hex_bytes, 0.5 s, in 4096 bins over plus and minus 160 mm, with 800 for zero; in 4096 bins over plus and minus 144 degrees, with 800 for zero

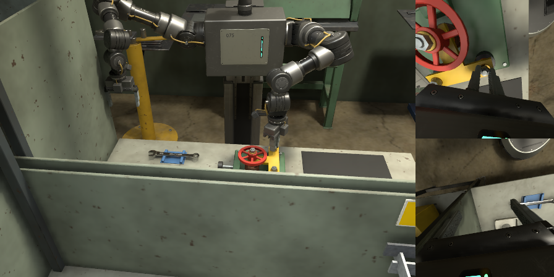R -398 815 1361, 0 100 0, 100 0 -7, 110. L 227 906 1140, 0 100 0, 61 0 79, 18. Camera 1019, -2 60 80, 100 4 0

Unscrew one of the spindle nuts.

8017FF80080080080000080C8087FE803800493FF9
